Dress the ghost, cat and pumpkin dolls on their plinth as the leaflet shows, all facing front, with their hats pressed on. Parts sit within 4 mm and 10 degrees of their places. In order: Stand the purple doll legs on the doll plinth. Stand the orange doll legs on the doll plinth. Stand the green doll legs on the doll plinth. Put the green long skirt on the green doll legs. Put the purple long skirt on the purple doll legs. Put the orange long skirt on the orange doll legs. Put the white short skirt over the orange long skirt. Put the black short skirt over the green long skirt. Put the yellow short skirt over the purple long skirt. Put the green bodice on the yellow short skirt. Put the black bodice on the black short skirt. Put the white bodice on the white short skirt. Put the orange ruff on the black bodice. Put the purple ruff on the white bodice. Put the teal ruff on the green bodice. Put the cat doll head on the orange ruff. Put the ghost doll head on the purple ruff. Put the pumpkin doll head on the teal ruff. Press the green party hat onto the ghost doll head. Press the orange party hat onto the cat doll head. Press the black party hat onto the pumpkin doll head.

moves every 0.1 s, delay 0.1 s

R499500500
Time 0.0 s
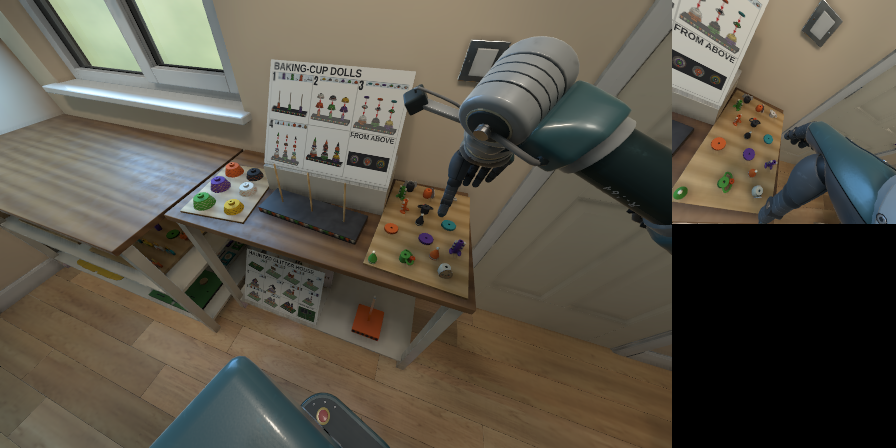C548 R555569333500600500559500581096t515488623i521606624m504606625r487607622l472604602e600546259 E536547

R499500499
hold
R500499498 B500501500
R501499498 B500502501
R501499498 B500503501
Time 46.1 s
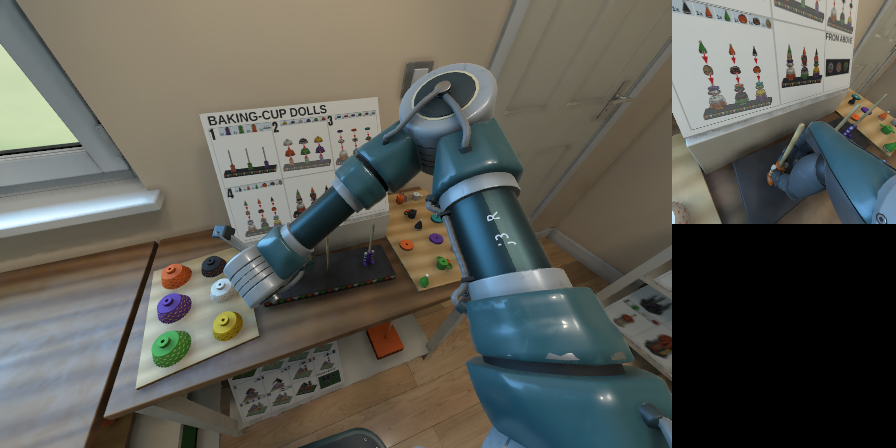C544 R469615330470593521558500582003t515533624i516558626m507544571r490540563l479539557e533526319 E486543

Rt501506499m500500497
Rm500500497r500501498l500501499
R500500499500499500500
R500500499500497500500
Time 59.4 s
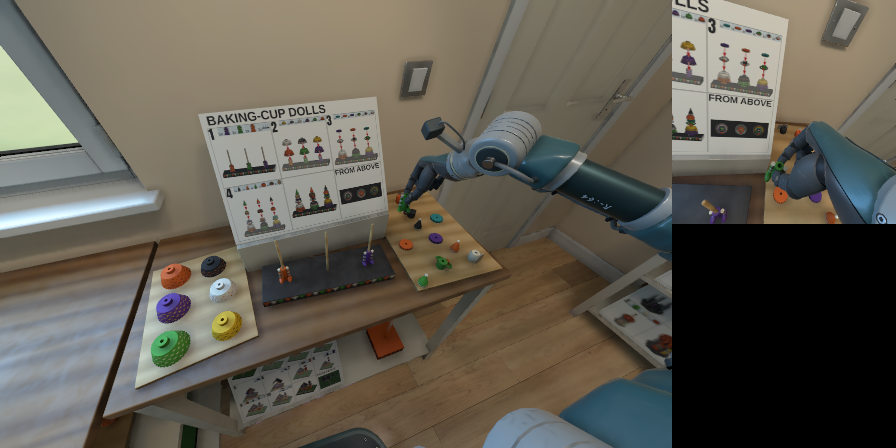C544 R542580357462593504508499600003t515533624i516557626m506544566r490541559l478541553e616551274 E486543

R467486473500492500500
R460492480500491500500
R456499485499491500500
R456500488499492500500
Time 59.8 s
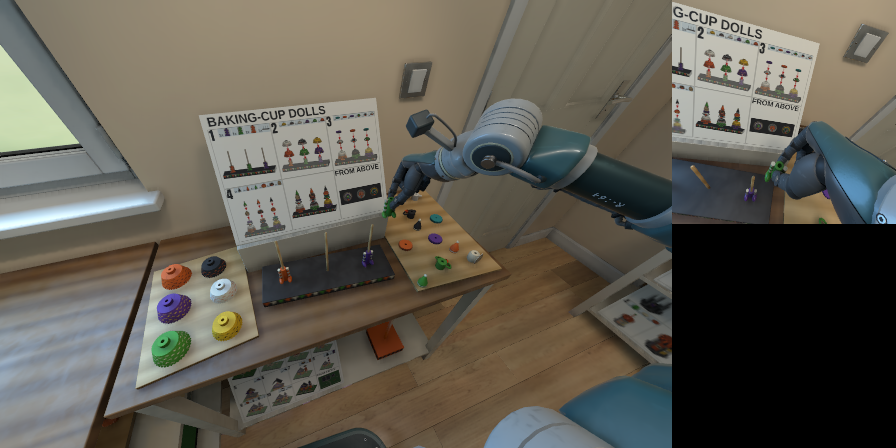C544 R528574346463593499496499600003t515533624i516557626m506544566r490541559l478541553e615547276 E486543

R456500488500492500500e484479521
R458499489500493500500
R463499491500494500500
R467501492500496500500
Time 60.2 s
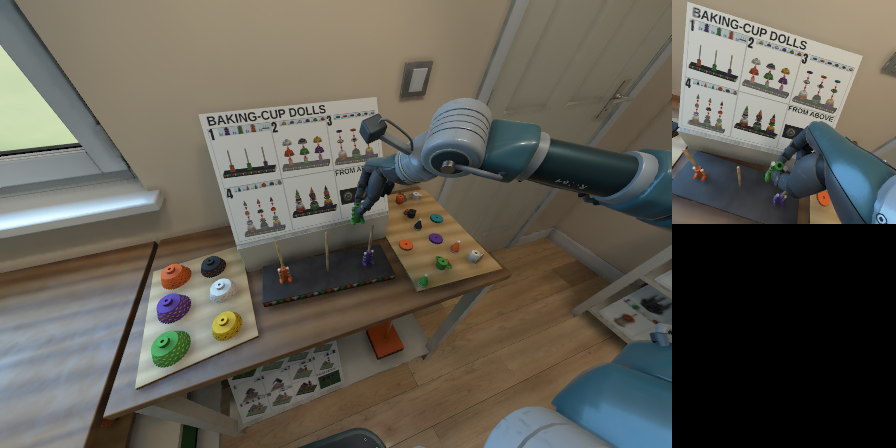C544 R510574341463593494485500599003t515533624i516557626m506544566r490541559l478541553e608538286 E486543

R472502493
R477503493500499501500
R483505494
R488506495
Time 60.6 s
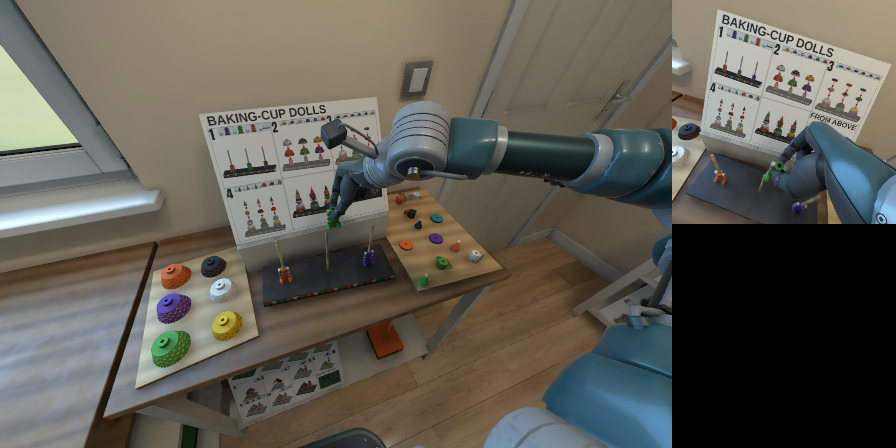C544 R498575338463593493481500598003t515533624i516557626m506544566r490541559l478541553e600533293 E486543

R493506497
R497505498
hold
R500501499
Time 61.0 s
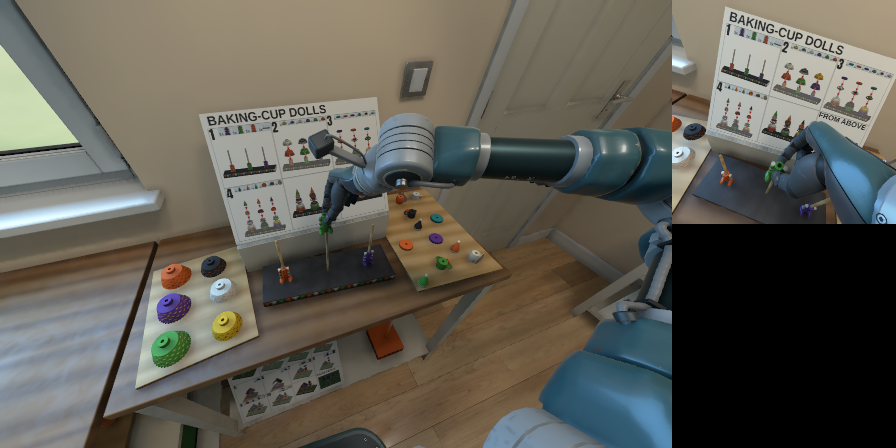C544 R495578337463593493481500598003t515533624i516557626m506544566r490541559l478541553e598532295 E486543

hold
hold
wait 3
R500500499501500499500
R500501499e500497499
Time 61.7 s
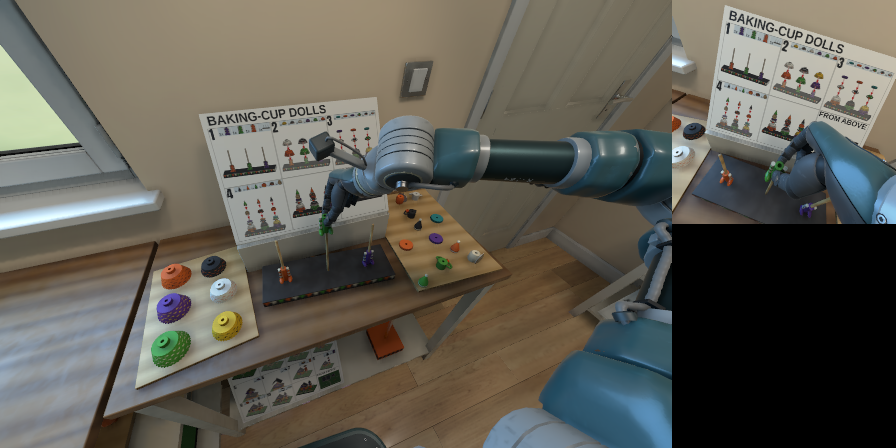C544 R495578337463593493481500598003t515533624i516557626m506544566r490541559l478541553e598532295 E486543

R499502499501500499500
R499504499501500499500
R499505499
R499506499
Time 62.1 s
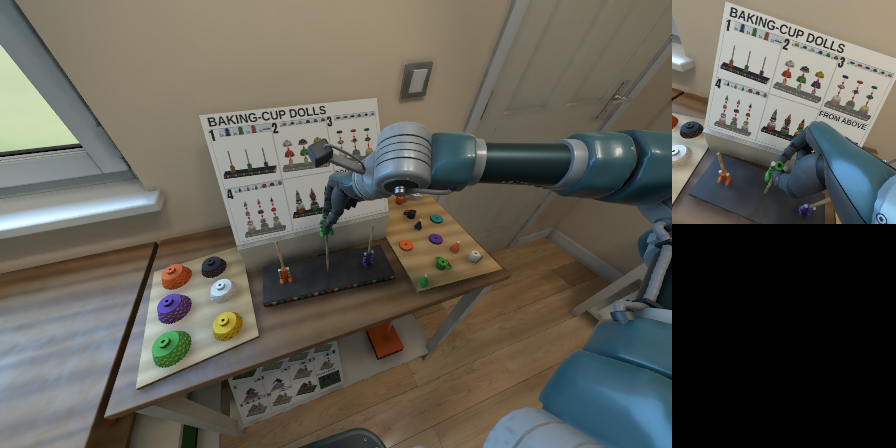C544 R495580338464593494481499598003t515533624i516557626m506544566r490541559l478541553e598532296 E486543

R499507499
R499507499
R500505499
R500504499
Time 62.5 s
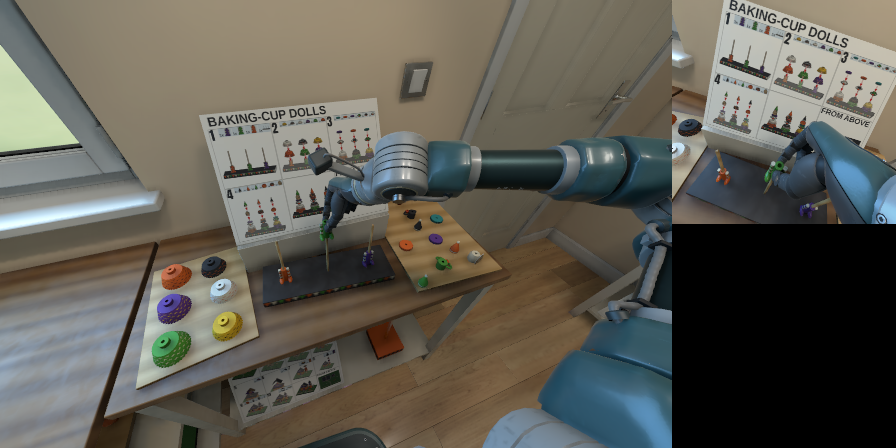C544 R495583338464593494481499598003t515533624i516557626m506544566r490541559l478541553e598533296 E486543

hold
hold
hold
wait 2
R499502498
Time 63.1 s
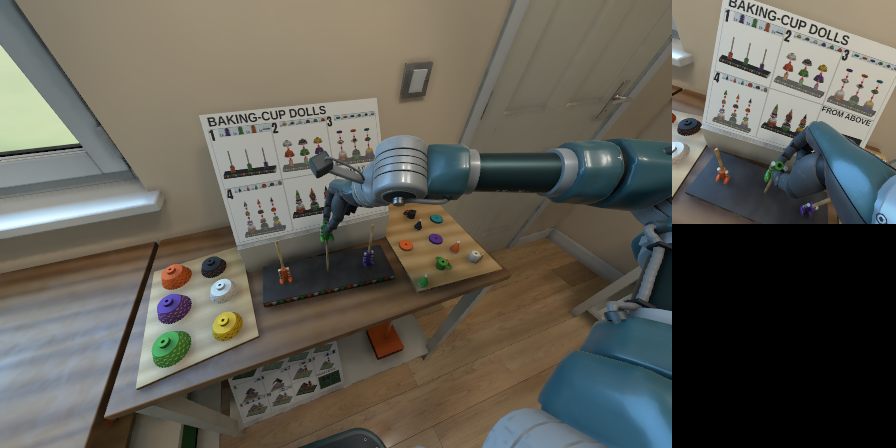C544 R495584338464593494481499598003t515533624i516557626m506544566r490541559l478541553e598534296 E486543

R499506498
R499511499
R499514499
R499517498
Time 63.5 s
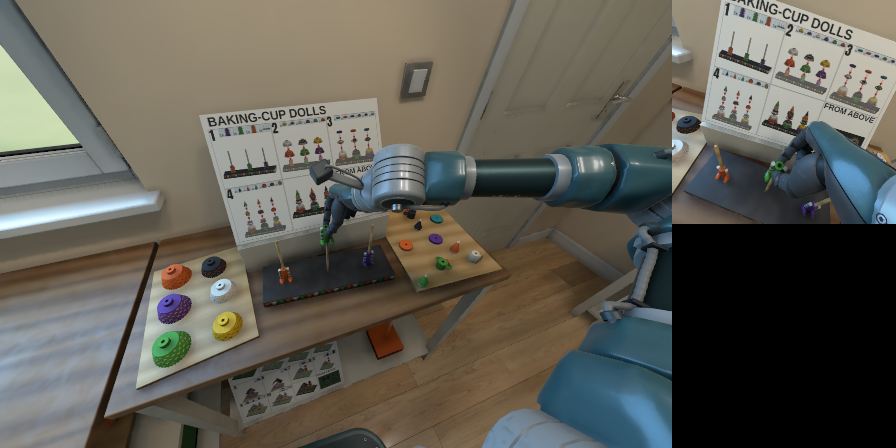C544 R495587338464593494481499598003t515533624i516557626m506544566r490541559l478541553e598535297 E486543

R500519498t502507498r500501500
R499520498
R499519498
R499519499e499505502
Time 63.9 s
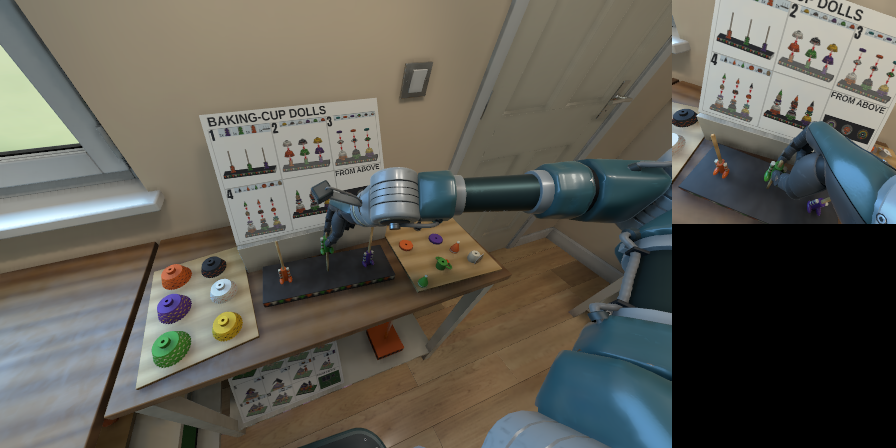C544 R495595337464593494481499598003t516533624i516557626m506544566r490542559l478541553e598538298 E486543

R500519499
R499519499
R499519499
R499517499
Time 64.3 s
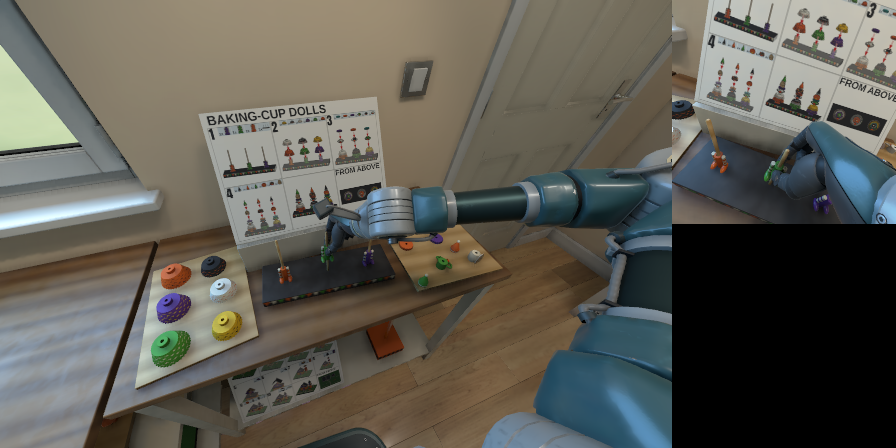C544 R495603337464593494481499598003t516533624i516557626m506544566r490542559l478541553e597540300 E486543

R499515498
R499514498
R499513498
R499511499
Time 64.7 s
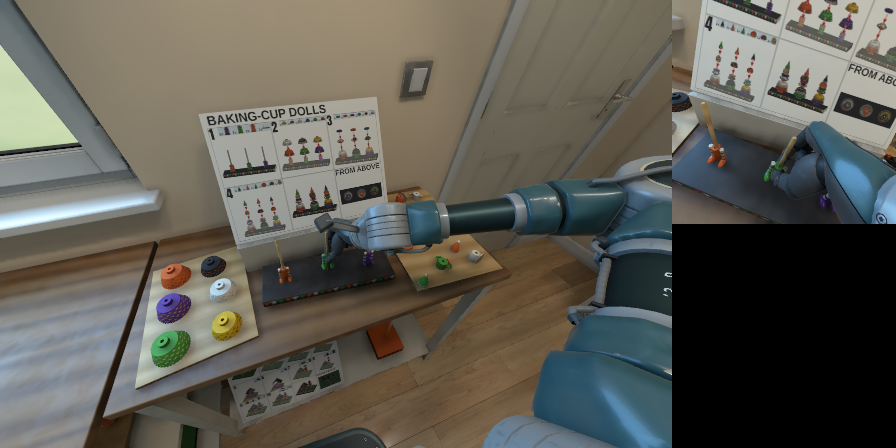C544 R495610337464593494481499598003t516533624i516557626m506544566r490542559l478541553e596544301 E486543

R499509499
R499507499
R499506499
R499504499
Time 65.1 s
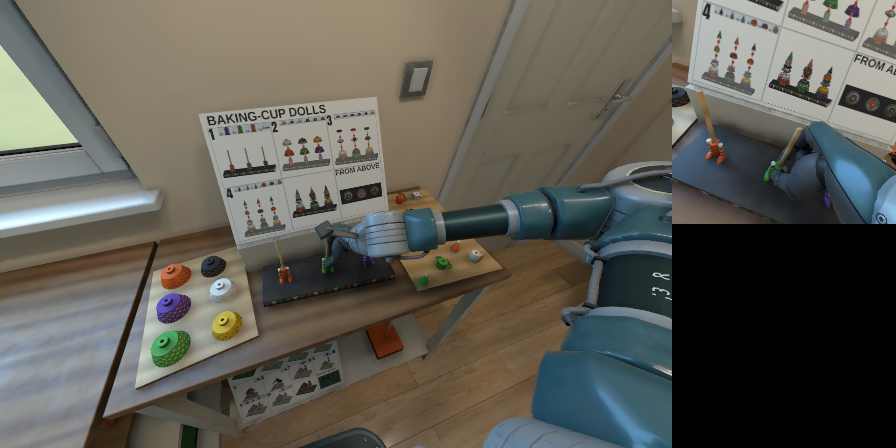C544 R495614337464593494481499598003t516533624i516557626m506544566r490542559l478541553e596546302 E486543

R500503499
hold
hold
hold
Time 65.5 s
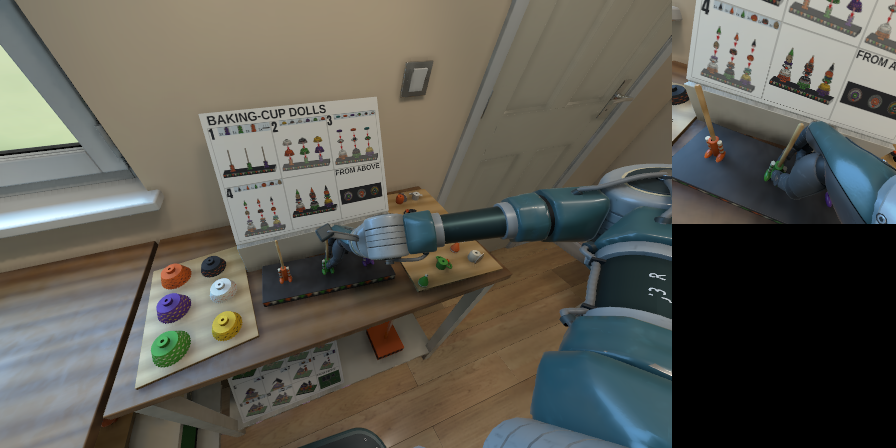C544 R495615337464593494481499598003t516533624i516557626m506544566r490542559l478541553e596547302 E486543

Rt500507499
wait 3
R499500499500499500500
R499500499500498500500
R500500499500498500500
R500500500500498500500t500505498i501495498
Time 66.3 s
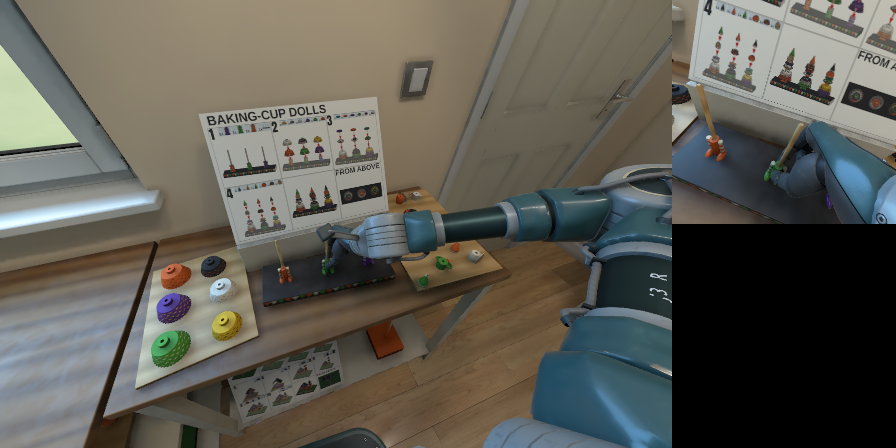C544 R495615337464593493479499598003t516533625i516557626m506544566r490542559l478541553e596547302 E486543

Rt500502500i500498500
Rt500499500i500501500
Rt500499500i500501500
Rt500498500i500502500
Rt500498500i499503500
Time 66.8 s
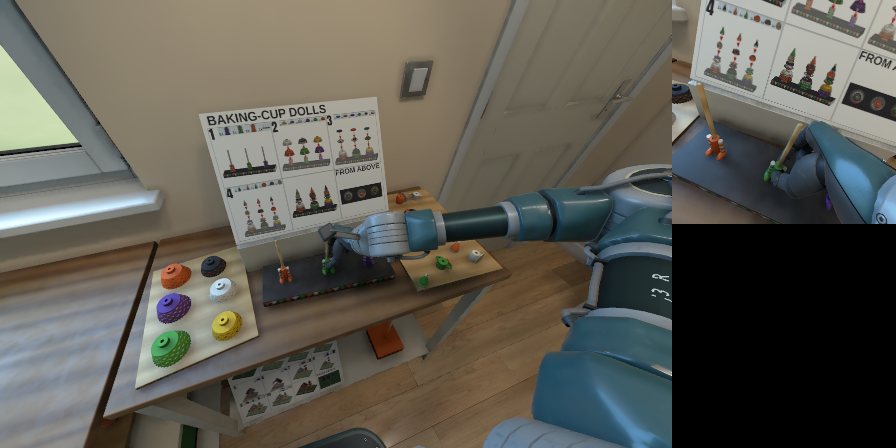C544 R495615338464593493477499597005t516531625i516558626m506544566r490542559l478541553e597547302 E486543

Rt500495500i499507500m500500501r500500501l500500501
Rt500491499i499511499m500501503r500500502l500500502
Rt500494499m500501504r500500503l500500503
Rm500501504r500500503l500500503
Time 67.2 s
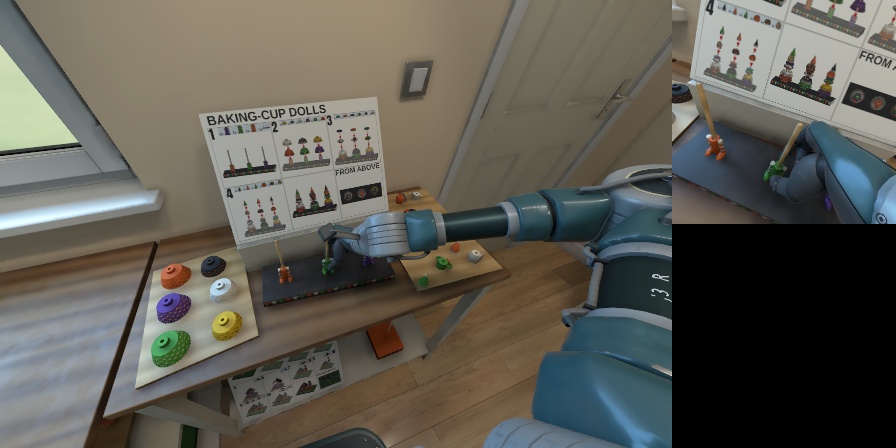C544 R495615338464593493477499597017t516524625i515567625m506544568r490542560l478541555e597547302 E486543

Rm500500502
Rt499500500m500500502r500500502l500500502
Rm500500502
Rr500500502
Rm500500501r500498502l501499502
Rm500499501
Rr500499501l501499501
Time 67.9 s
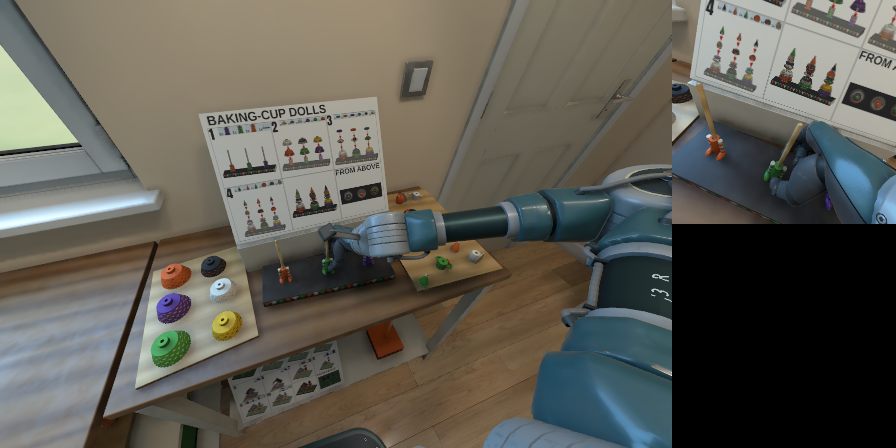C544 R495615338464593493477499597020t515523624i515571625m506544573r490540566l479540560e597547302 E486543

Rm500499501
Rm500500501
R499499498
R499495498
R499490499e501492498
R500481499
R499473499
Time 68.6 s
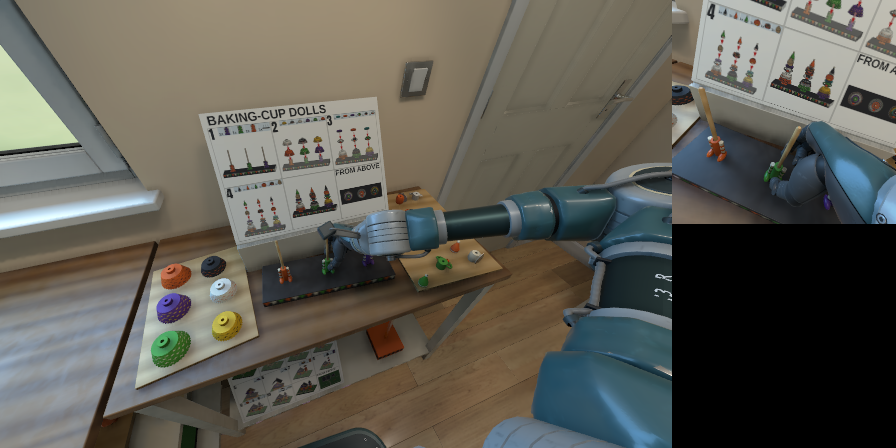C544 R495613337464593493477499597019t515523624i515571625m506544574r490540566l479539560e597545302 E486543

R499464499
R499457499t500499500
R498452499
R497452497e500479491
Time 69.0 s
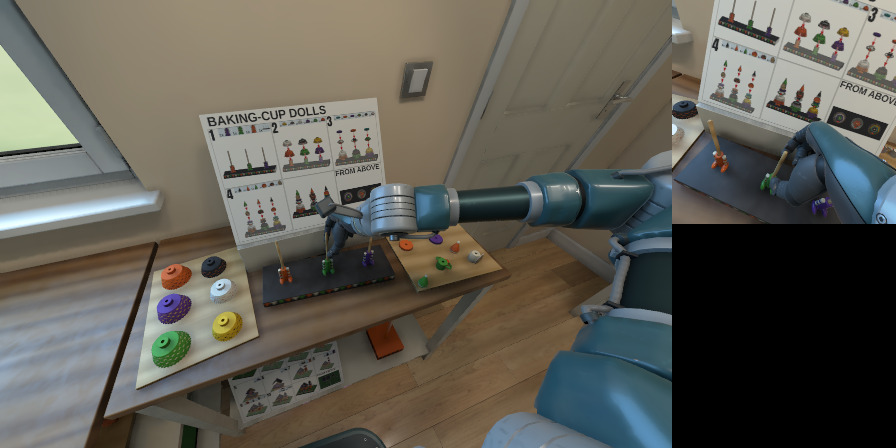C544 R495599338464593493478499597020t515523624i515571625m506544574r490540566l479539560e598540299 E486543

R488460489500504499500e491475498
R478470480500509499500e479472508
R470483473500513499500e466470516
R466492470500515499500e455468520
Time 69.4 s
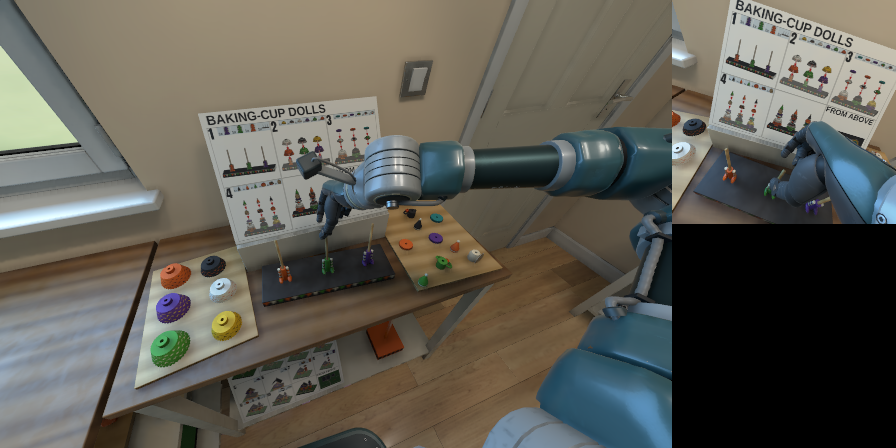C544 R491581334465593495484499599020t515522624i515571625m506544574r490540566l479539560e593528298 E486543

R464498470499515499500e446469520
R462499471500513499500e441471517
R461502472500508499500e440477514
R459505474e442484511
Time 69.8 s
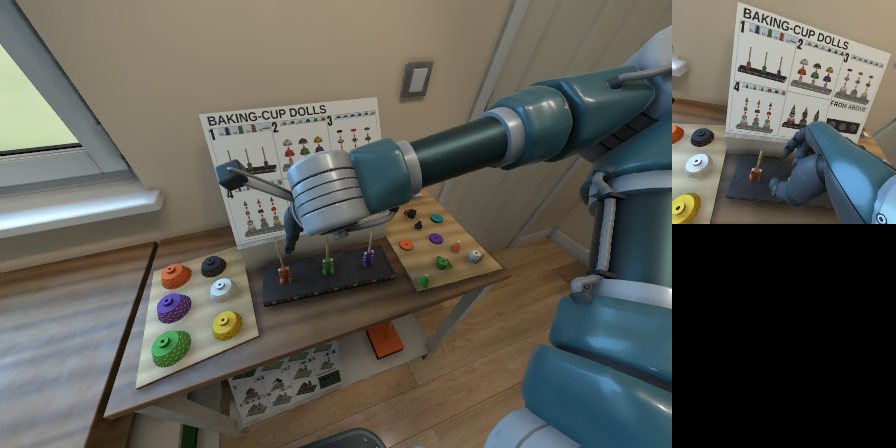C544 R476580322466594502505499600020t515522624i515571625m506544574r490540566l479539560e571515306 E486543

R459507475499501500500e444489508
R458507475
R457506474
R457506474
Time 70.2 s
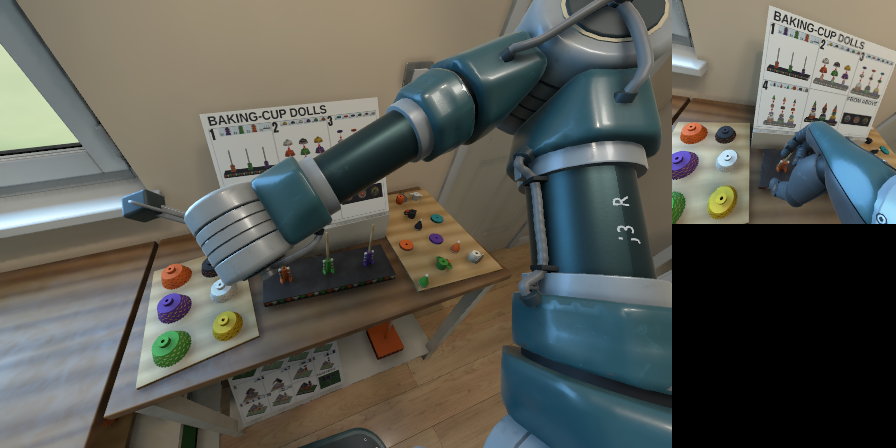C544 R459582311466594503508500600020t515522624i515571625m506544574r490540566l479539560e546509310 E486543

R458506476
R458508477i500501500
R460514479
R461520480e453524501
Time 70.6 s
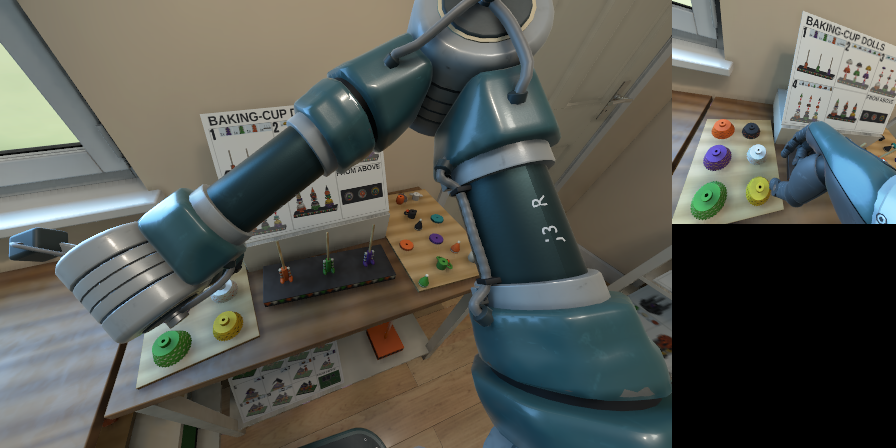C544 R441585301466594503508500600020t515522624i515571625m506544574r490540566l479539560e523509309 E486543

R464525483e456544510
R466529486t500499500e461555512
R470529488e466555508
R474527488e472551504
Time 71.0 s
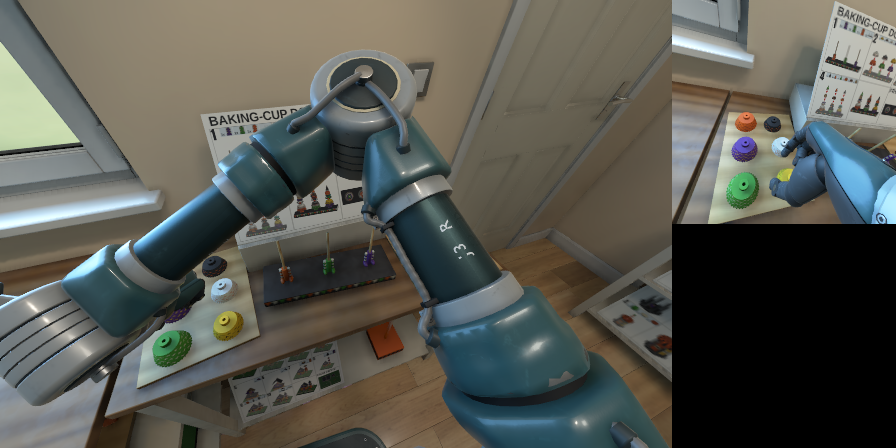C544 R426596294467594503508500600021t515522624i515572625m506544574r490540566l479539560e504525311 E486543

R479524490501500501500e479547502
R484524492e485545501
R490523495e491540501
R495521498e496533501
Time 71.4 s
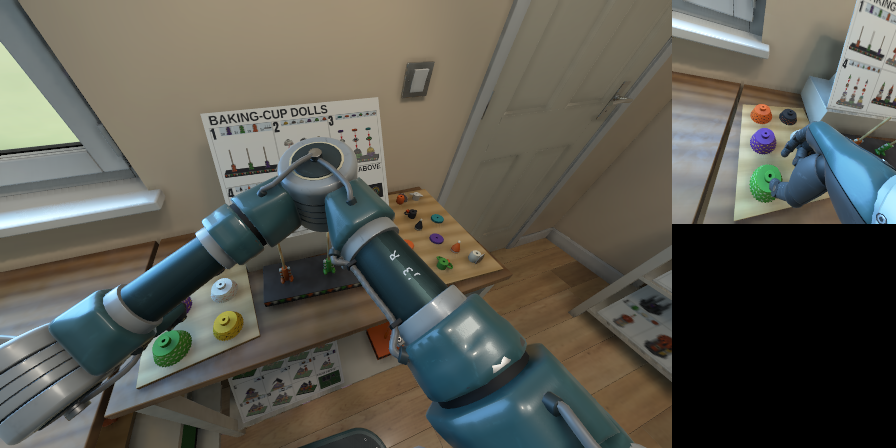C544 R416606290466594503508500600022t515521624i515572625m506544574r490540566l479539560e495545312 E486543

R498518499e499526502
R499514500e500521501
R500510500
R501508500
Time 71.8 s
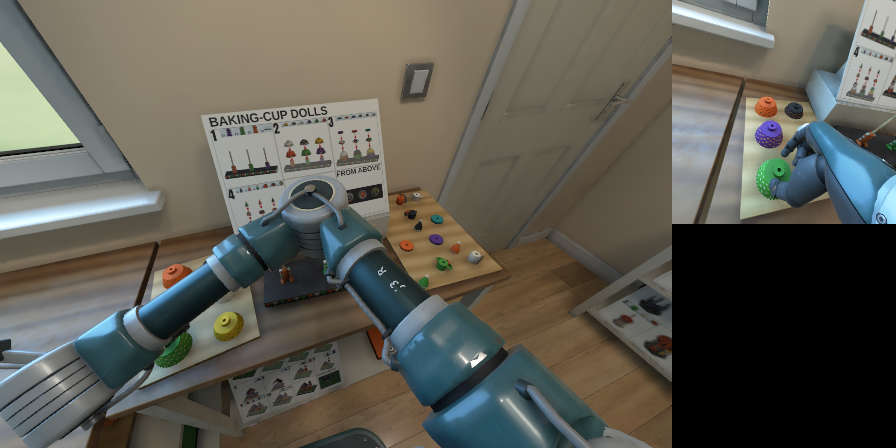C544 R414615290466594503508500600022t515521624i515572625m506544574r490540566l479539560e493558312 E486543

Re502510501
hold
hold
hold
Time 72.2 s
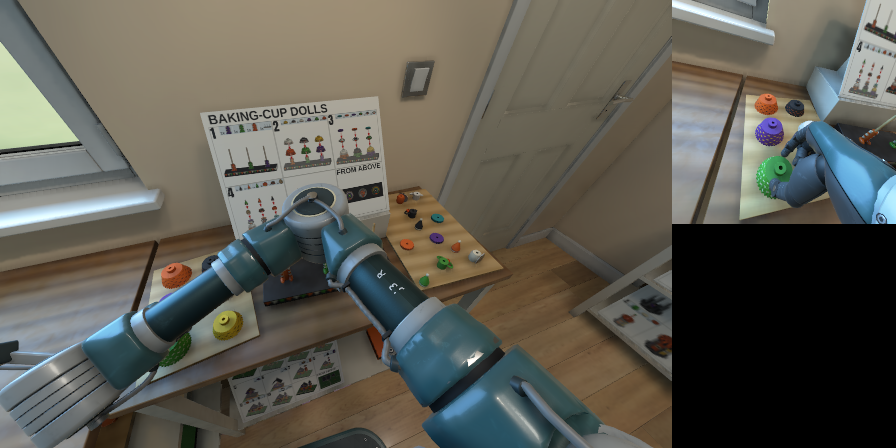C544 R414616290466594503508500600022t515521624i515572625m506544574r490540566l479539560e494561312 E486543

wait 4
R501500499
hold
hold
hold
R502503500t500501500i500499500e502506501
R504506501t501505499i501496499m500500498r500500498l500500498e504510502
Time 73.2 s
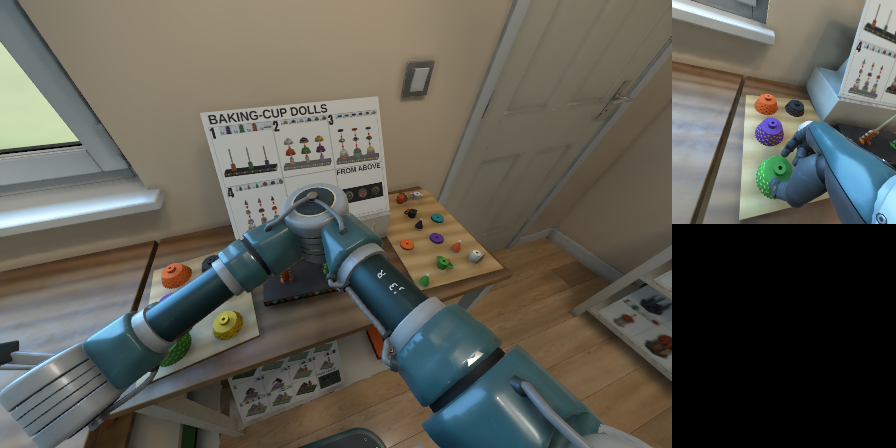C544 R415616290466594503508499600022t515521624i515572625m506544574r490540566l479539560e494560312 E486543

R504507501t500501500i500499500m499500500r499500500l500500499e505514502
R502506500t500504500i500496500m500500499r500500499l500500499e504514501
R501504499t500503500i500497500m500500497r500500497l500500498
Rt500504499
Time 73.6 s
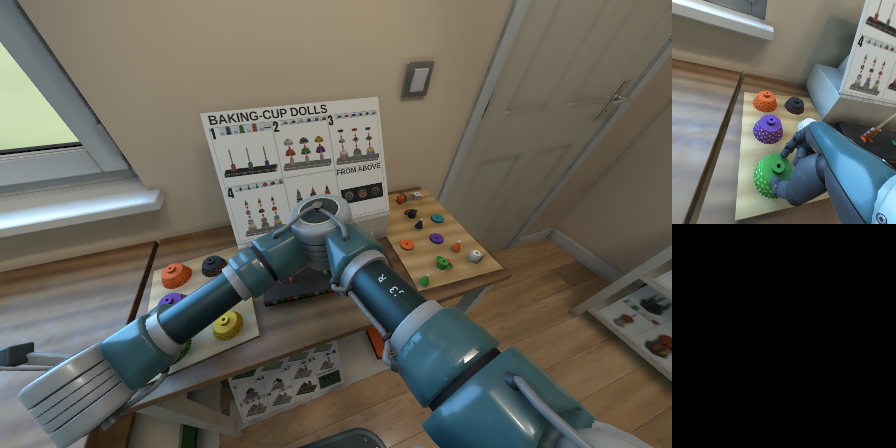C544 R416619291466594503508500600018t515524624i515570625m506544573r490540565l479539558e495566313 E486543

Rm500500497r500500497l501500498
Ri500496499m500500497r500501497l501501498
Rm500500497l500501498
hold
hold
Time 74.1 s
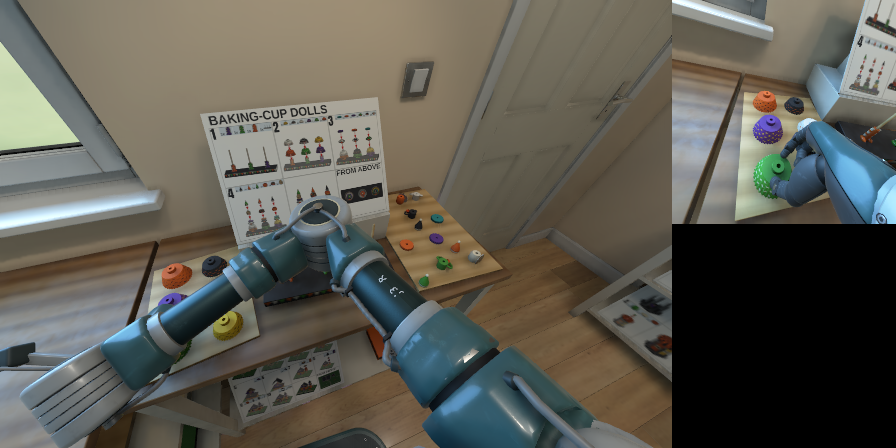C544 R416619291466594503508499600018t515524624i515570625m506544567r490541560l479540555e495566313 E486543

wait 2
Rm500500499r500501499l500500499e501505500
R500501499t501506499i501495499e502508500
Re500507499
R499501499
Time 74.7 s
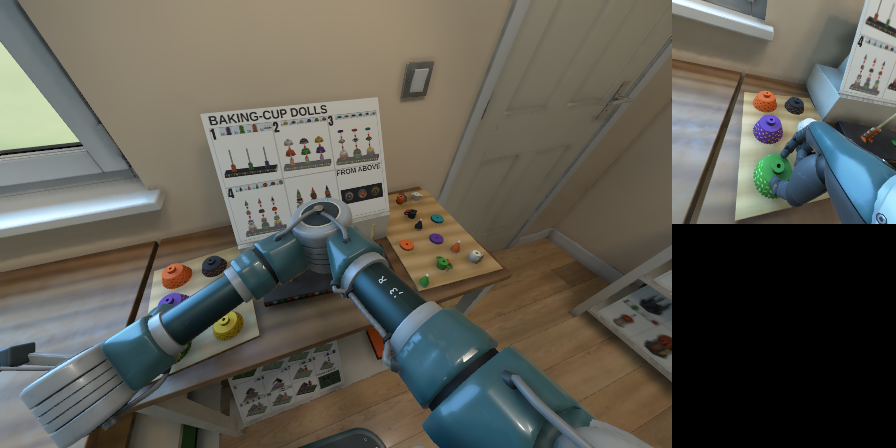C544 R416619291466594503508499600018t515524624i515570625m506544566r490542559l478540554e496568313 E486543

hold
hold
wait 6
R500500499t500505499m500500501
R500499499t500502500i500498500m500500504r500500502l501500502
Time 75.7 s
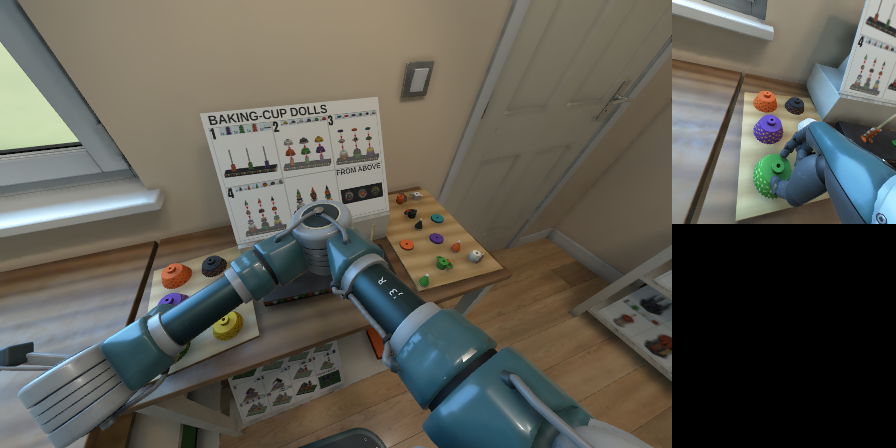C544 R415619291466594503508500600018t515524624i516570625m506544566r490542559l478540554e495569313 E486543

R500498499t500498500i500501500m500500506r500500504l500500502
Rt500497501i499503501m500500506r500500504l500499505
Rm500499503r500500502
Ri500501500m500500502r500500502l501499503
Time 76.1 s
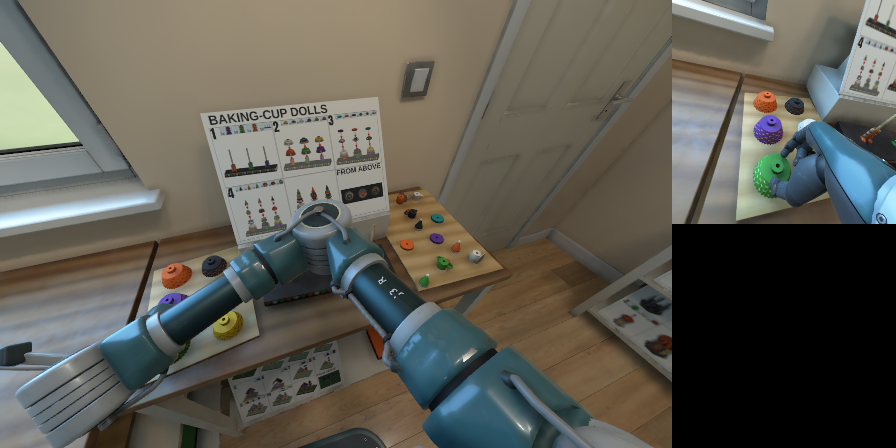C544 R415618291466594503508500600021t515522624i515572626m506543573r490542563l478539558e495568313 E486543

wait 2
Rr500499501
hold
Rr500499501
R499500499
R497500499
hold
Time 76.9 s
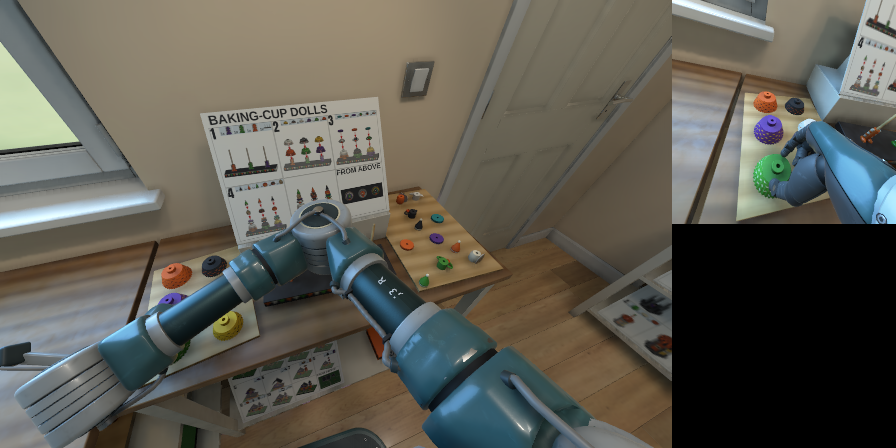C544 R415618290466594503508499600022t515521625i515572625m506543574r490540566l479539559e495568313 E486543

hold
hold
Rt500506500i500495500
hold
Rt500506500i500495500
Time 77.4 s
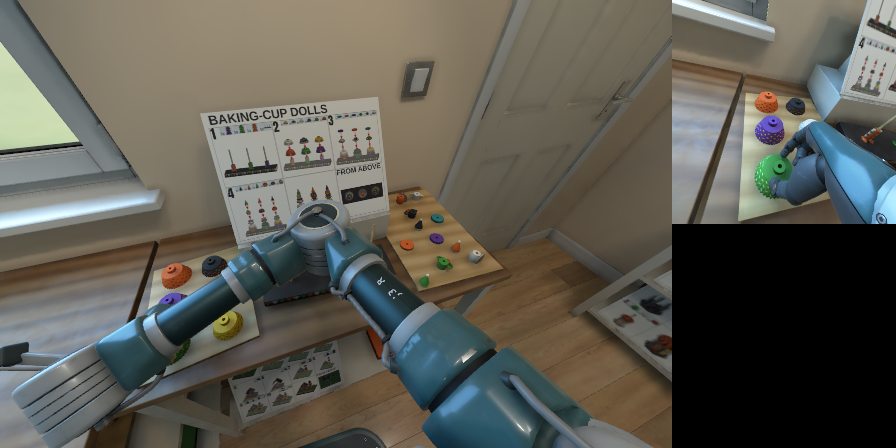C544 R415618290466594503508500600017t515524625i515570625m506543574r490540566l479539559e495568312 E486543

Rt500503499i500498499
Rt500507498i500494498m500500498r500500498l500501498
Rm500500497r500500497l500500497
Rm500500497r500500497
Rm500500497r500500497l500500498
Rm500500497r500500497l500501498
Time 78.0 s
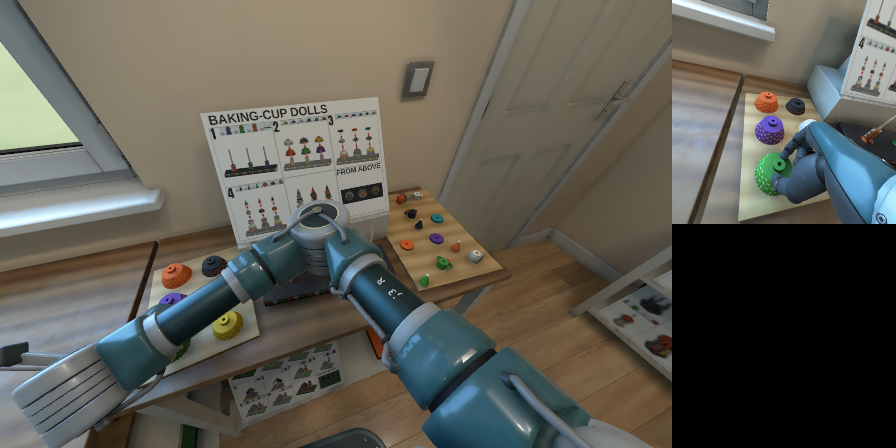C544 R415618290466594503508499600011t515528624i515566624m507543571r490540563l479539557e495568313 E486543

Rm500500497r500501498
Rr500501498l500501498
Rm500501498
hold
R500499499
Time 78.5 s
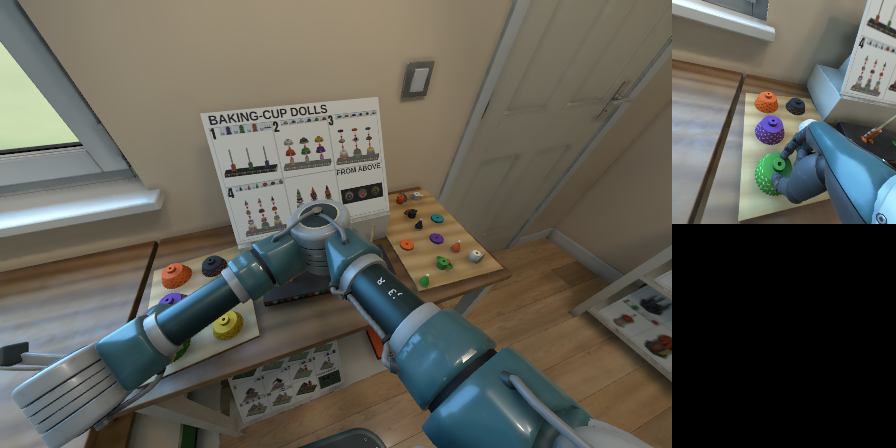C544 R415618290466594503508500600012t515529624i515566624m507544567r490541559l478540554e495568313 E486543

hold
R500498499i501497500
hold
Ri500499500m500500501
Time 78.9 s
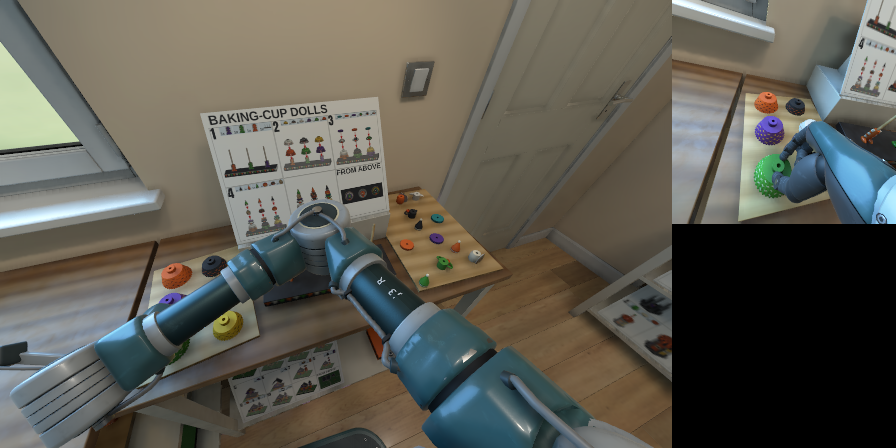C544 R415618290466594503508500600009t515531623i516564624m507544566r490541559l478540554e495568312 E486543

Rr500500501l500500501
hold
Ri500499500m500499501
hold
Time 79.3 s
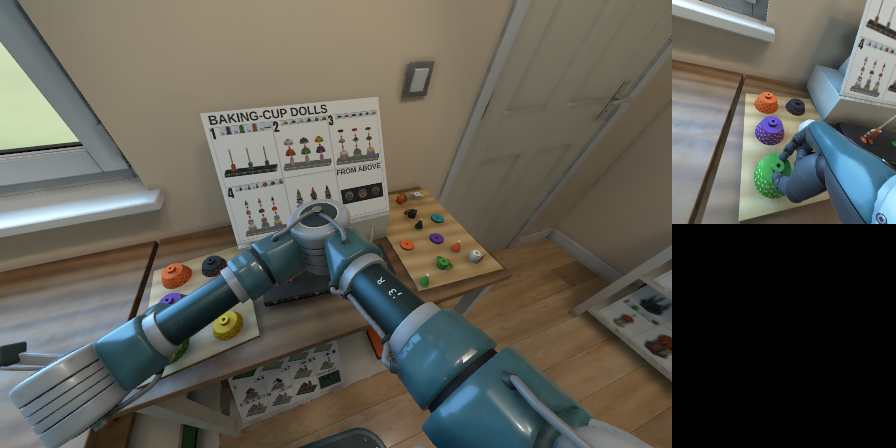C544 R415618290466594503508500600008t515531623i516564624m507544567r490541560l478540555e495568312 E486543

hold
hold
Rt500501500i500498500
hold
Rt500502500
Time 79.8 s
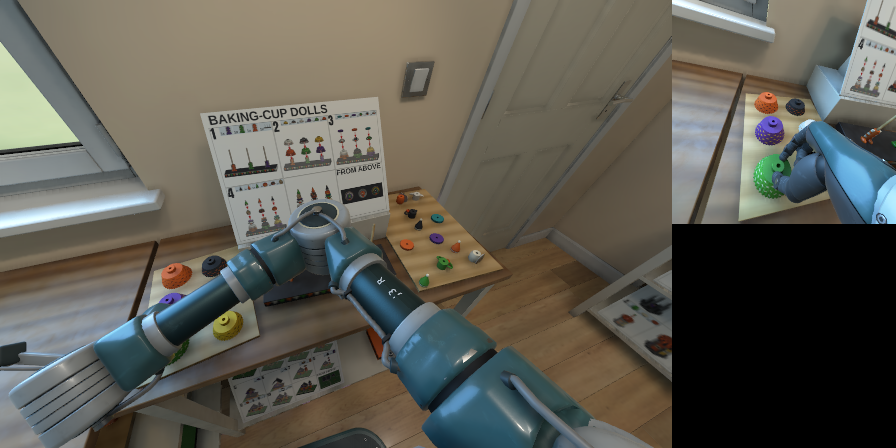C544 R415618290466594503508499600008t515531623i516564625m507543568r490541560l478540555e495568312 E486543

Rt500503500i500498500
Rt500501500i500499500
Rt500499500i500500499
Rt500498500i500501500
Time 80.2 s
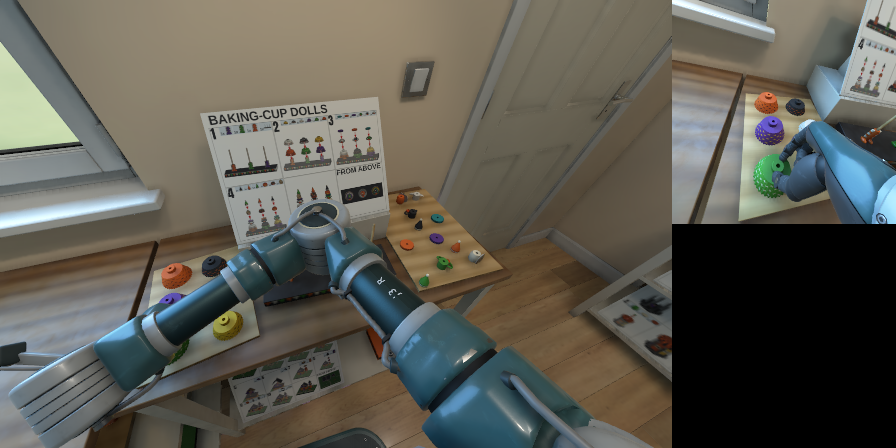C544 R415618290466594503508499600007t515531624i516563625m507543568r490541560l478540555e495568312 E486543

Rt500498500i500502500
Rt500497500i500503501
Rt500491500i500509500m500500502r500500502l500500502
Rt500485500i499514500r500499504l501498503
Rt500482500i499517500m500500505r500499504
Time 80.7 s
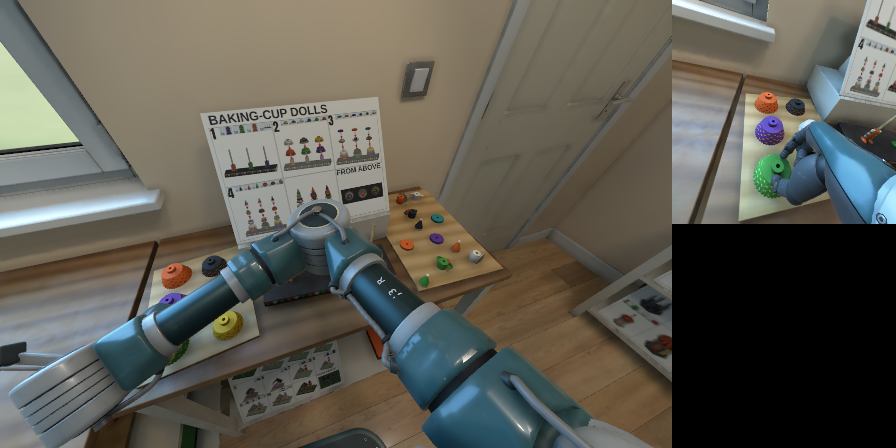C544 R415618290466594503508500600018t515524624i516570625m507543569r490541561l478540556e495568312 E486543

Rt500484500i500515500l500499502
Rm499500504r500500502
Rl500500501
Rl500500501
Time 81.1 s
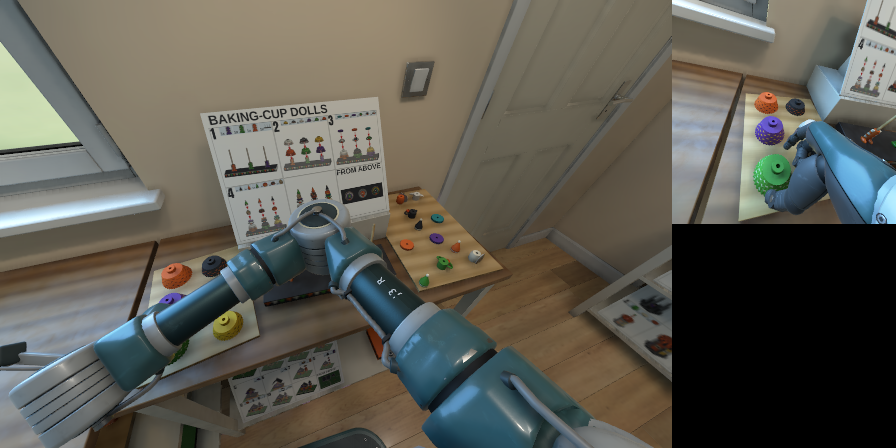C544 R415618290466594503508500600044t515506624i515588625m506543574r490540565l478539558e495568312 E486543

hold
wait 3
R499502500
R499505501
R499507501e501508499
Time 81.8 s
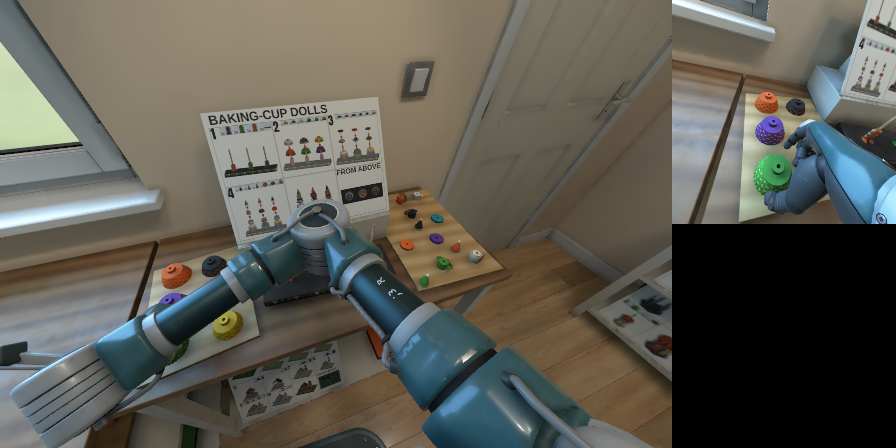C544 R414618291466594503508499600046t515505624i515588625m506543574r490540566l478539559e495568312 E486543

R500508500e502513499
R500507499e502514499
R500506499e502513498
R500503499e501508499
